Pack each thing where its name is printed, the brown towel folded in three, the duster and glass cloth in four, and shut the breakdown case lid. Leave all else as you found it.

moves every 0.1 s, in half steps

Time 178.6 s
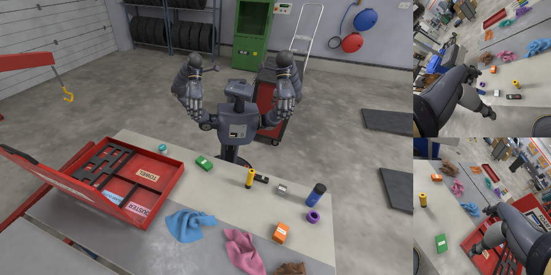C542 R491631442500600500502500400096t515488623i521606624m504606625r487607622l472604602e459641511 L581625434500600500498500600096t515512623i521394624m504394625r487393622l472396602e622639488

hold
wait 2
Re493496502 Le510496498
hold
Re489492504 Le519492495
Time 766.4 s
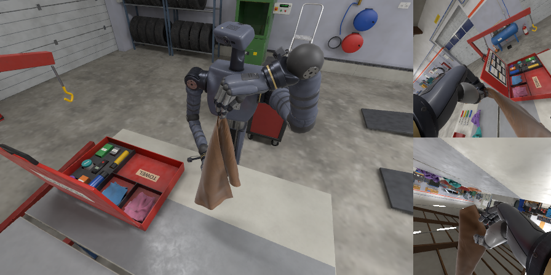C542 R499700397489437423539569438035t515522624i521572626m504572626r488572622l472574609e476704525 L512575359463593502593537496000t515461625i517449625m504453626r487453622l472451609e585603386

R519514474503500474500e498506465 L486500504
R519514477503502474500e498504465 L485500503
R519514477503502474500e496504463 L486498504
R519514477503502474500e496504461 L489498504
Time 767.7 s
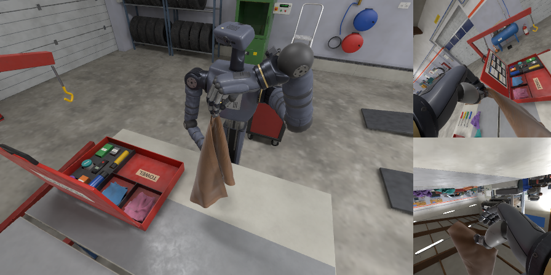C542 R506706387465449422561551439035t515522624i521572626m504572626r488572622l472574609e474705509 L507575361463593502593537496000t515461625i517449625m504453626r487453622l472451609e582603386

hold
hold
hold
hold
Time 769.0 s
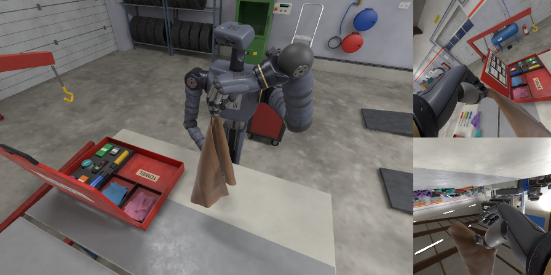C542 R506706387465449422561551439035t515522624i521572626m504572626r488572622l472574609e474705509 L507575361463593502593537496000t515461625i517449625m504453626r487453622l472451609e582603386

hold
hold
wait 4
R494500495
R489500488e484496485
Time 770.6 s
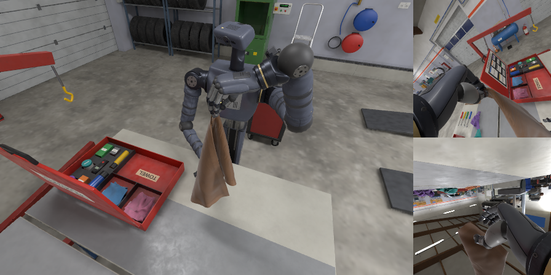C542 R499707379465449422561551439035t515522624i521572626m504572626r488572622l472574609e467703501 L507575361463593502593537496000t515461625i517449625m504453626r487453622l472451609e582603386

R486500486
R487500487
R489500488
R487500487
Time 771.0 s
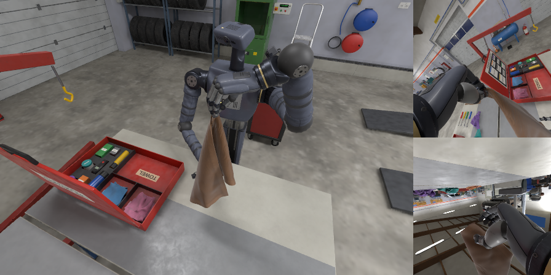C542 R496707376465449422561551439035t515522624i521572626m504572626r488572622l472574609e465703499 L507575361463593502593537496000t515461625i517449625m504453626r487453622l472451609e582603386

R489500488
R489500491
R494500495
hold
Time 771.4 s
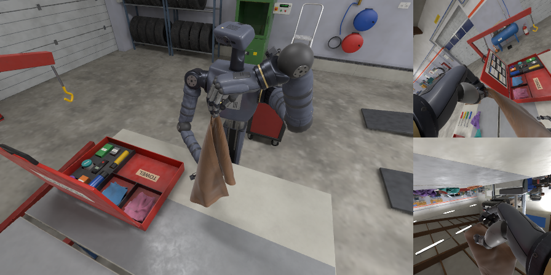C542 R494707374465449422561551439035t515522624i521572626m504572626r488572622l472574609e464702497 L507575361463593502593537496000t515461625i517449625m504453626r487453622l472451609e582603386

hold
hold
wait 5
Rt500504500i500494500m500495500r500496500l500496500
Rt500505500i500493500m500494500r500495500l500495500
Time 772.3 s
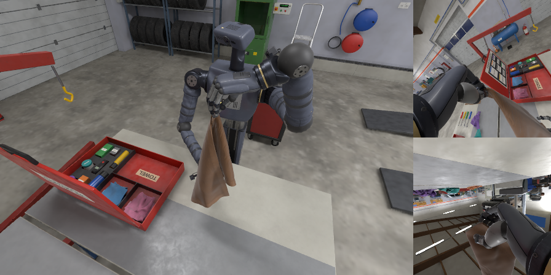C542 R494707374465449422561551439030t515524624i521569626m504569626r488570622l472572609e464702497 L507575361463593502593537496000t515461625i517449625m504453626r487453622l472451609e582603386

Rt500505500i500493500m500494500r500495500l500495500
Rt500504500i500493500m500494500r500495500l500495500
Rt500504500i500493500m500494500r500495500l500495500
Rt500504500i500493499m500494499r500495500l500494500
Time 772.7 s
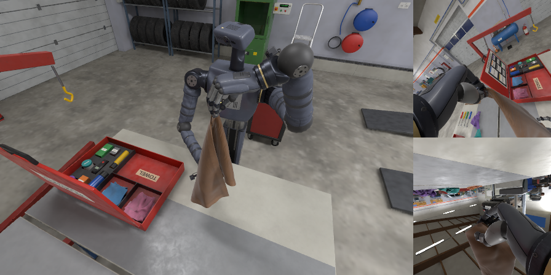C542 R494707374465449422561551439016t515529624i521560626m504562626r488564622l472566609e464702497 L507575361463593502593537496000t515461625i517449625m504453626r487453622l472451609e582603386

Rt500504500i500493499m500494499r500495500l501494500
Rt500505500i500494500m500494500r500495500l501494500
Rt500505500i500495500r500495500l500494500
Rt499505500i500494500m500495500r500495500l500495500
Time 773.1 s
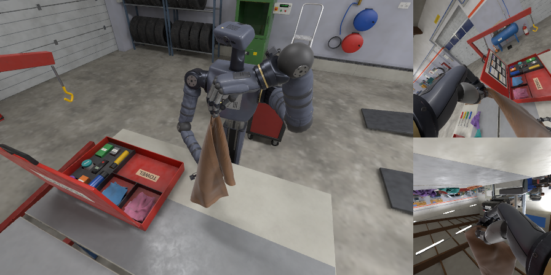C542 R494707374465449422561551439004t516535625i521553626m504555626r488557622l472558609e464702497 L507575361463593502593537496000t515461625i517449625m504453626r487453622l472451609e582603386

Rt499505500i500494499m500494500r500495500l500495500
Rt500506500i500494499m500494500r500495500l500494500
Rt500507500m500494500r500495500l500494500
Rr500495500l500495500
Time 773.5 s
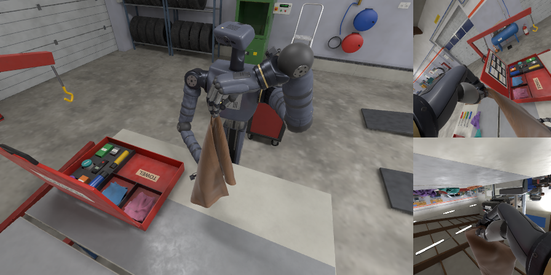C542 R494707374465449422561551439000t515536626i522551626m504549627r487551622l472551610e464702497 L507575361463593502593537496000t515461625i517449625m504453626r487453622l472451609e582603386

Rt501513496i498493497m501496498r500495500
Rt502523491i498488495m501494496
Rt503529488i497484493m501492495
hold
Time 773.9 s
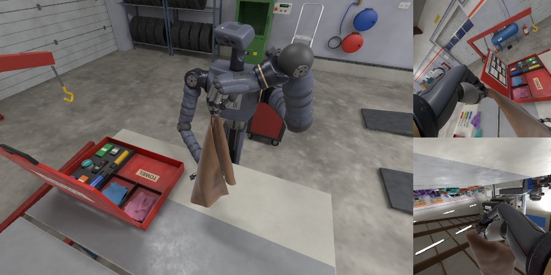C542 R494707374465449422561551439000t515538625i525548625m504549626r487547622l472549610e464702497 L507575361463593502593537496000t515461625i517449625m504453626r487453622l472451609e582603386

hold
Ri494488495
hold
hold
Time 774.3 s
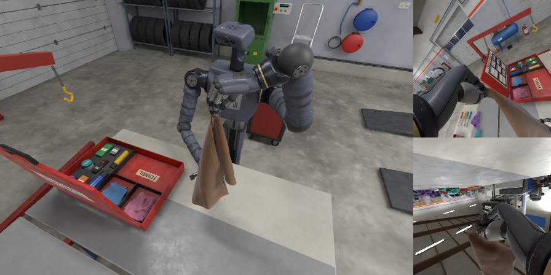C542 R494707374465449422561551439000t514539625i525547625m504550626r487547622l472549610e464702497 L507575361463593502593537496000t515461625i517449625m504453626r487453622l472451609e582603386

hold
hold
hold
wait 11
Re517506508
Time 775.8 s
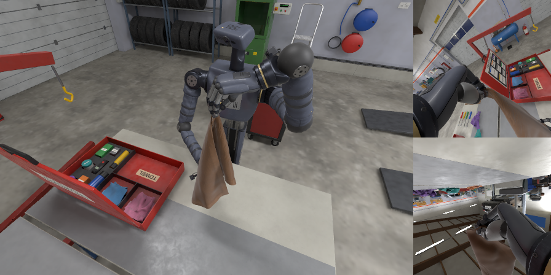C542 R494707374465449422561551439000t514539625i525547625m504550626r487547622l472549610e464702497 L507575361463593502593537496000t515461625i517449625m504453626r487453622l472451609e582603386

Re533512516
Re537512517
Re536508516
R497496503500500503500 L502500501
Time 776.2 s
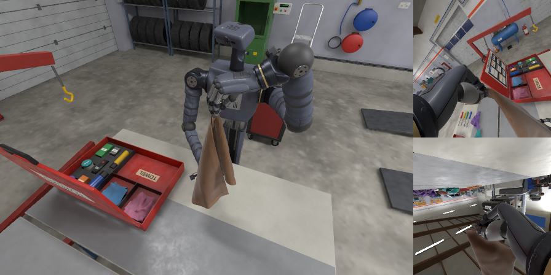C542 R494707374465449422561551439000t514539625i525547625m504550626r487547622l472549610e471705500 L507575361463593502593537496000t515461625i517449625m504453626r487453622l472451609e582603386

R492494504502502504500e520504514 L504502498499500502500
R485488506502500507500e522506520 L511506496499500504500
R478482511504500511500e527506530 L518508494501500506500
R472476513506500515500 L528512491501500508500
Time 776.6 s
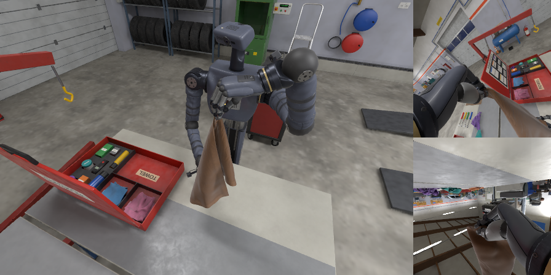C542 R490704376468449420557556441000t514539625i525547625m504550626r487547622l472549610e476706505 L510577360460592502591540496000t515461625i517450625m504453626r487453622l472451609e584606385

R467470515506500518500 L532514490500502510500
R463468517508500519500 L536516488500502510500
R462468518508502519500 L537516486501500511500
R462470518508502519500e546496514 L537516486501500511500
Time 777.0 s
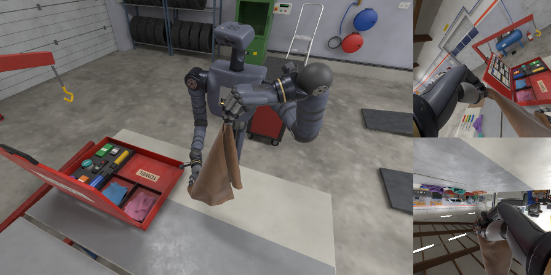C542 R483697379475449418548567444000t514539625i525547625m504550626r487547622l472549610e492706511 L517580357452588502588548496000t515461625i517450625m504453626r487453622l472451609e591613384

R462470518508500519500e511498509 L537518486501500511500
R461470517508500519500e503500505 L533518488501500511500
R459468516508500519500 L533518488501500511500
R462466515508500519500 L536520488500500510500e534534502
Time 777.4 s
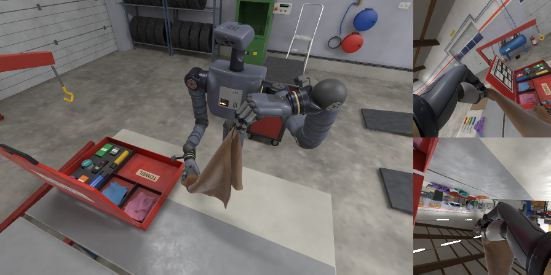C542 R474690383483451414538577449000t514539625i525547625m504550626r487547622l472549610e493706513 L525584354445583502583555496000t515461625i517450625m504453626r487453622l472451609e597621384

R465462515506498521500 L536524488500502510500e535534505
R466458514507496523500 L536526488501502511500
R467454512508496525500 L532530490503500513500
R466452511507494523500 L529532490501500511500
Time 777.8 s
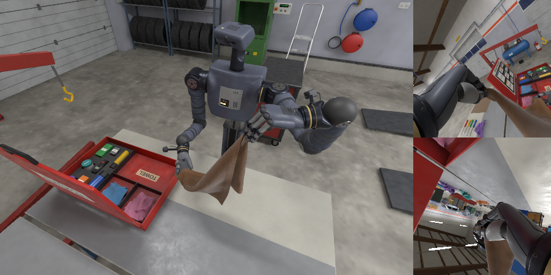C542 R468681386494455411525586455000t514539625i525547625m504550626r487547622l472549610e489706512 L532590351438578503578562496000t515461625i517450625m504453626r487453622l472451609e604629385

R467452509507492523500 L532532490500500513500
R467450509508492525500 L532532490500500513500
R468450510508494525500 L533534488501500511500
R468452510508494525500e429492483 L532534490501502511500
